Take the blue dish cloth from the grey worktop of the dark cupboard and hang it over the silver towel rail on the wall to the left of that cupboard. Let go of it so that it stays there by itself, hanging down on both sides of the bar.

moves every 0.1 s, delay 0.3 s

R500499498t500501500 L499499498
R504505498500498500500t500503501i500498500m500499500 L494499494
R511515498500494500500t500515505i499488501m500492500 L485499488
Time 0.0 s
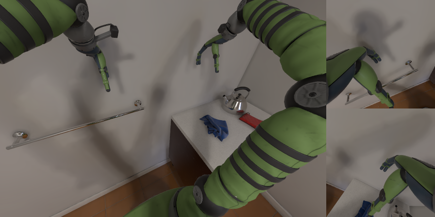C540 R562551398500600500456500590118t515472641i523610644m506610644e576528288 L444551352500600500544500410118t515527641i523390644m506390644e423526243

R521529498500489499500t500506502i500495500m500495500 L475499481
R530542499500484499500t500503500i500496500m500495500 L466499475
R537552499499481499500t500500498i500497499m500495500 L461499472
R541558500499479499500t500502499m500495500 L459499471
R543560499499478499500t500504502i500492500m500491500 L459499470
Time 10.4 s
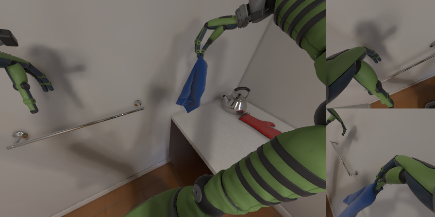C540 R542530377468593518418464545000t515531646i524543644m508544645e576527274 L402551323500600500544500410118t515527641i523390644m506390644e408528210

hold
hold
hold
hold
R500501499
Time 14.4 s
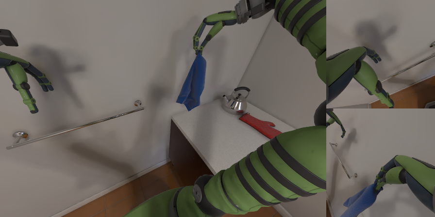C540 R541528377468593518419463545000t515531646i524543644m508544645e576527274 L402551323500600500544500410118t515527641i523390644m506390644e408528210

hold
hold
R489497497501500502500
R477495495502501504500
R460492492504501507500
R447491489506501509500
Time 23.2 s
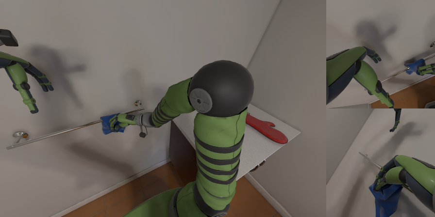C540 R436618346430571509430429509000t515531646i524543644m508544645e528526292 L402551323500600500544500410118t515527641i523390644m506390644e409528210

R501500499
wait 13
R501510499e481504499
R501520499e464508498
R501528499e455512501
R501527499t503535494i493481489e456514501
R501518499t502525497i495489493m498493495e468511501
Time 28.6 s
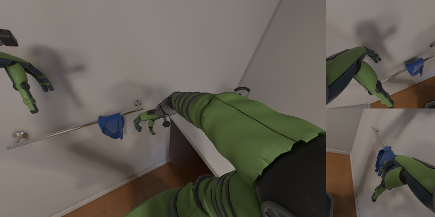C540 R481614339483599504404483520060t515503645i523578644m506578644e535525252 L402551323500600500544500410118t515527641i523390644m506390644e409528210

hold
hold
hold
hold
hold
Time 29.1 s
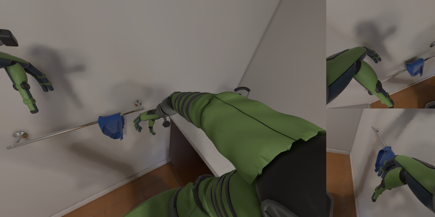C540 R481614339483599504404483520060t515503645i523578644m506578644e536525252 L402551323500600500544500410118t515527641i523390644m506390644e409528210

hold
hold
hold
hold
hold
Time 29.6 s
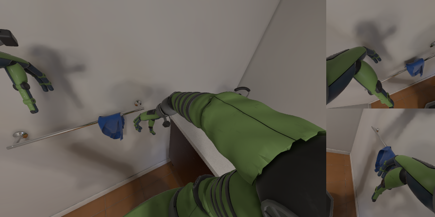C540 R481614339483599504404483520060t515503645i523578644m506578644e536525252 L402551323500600500544500410118t515527641i523390644m506390644e409528210

done
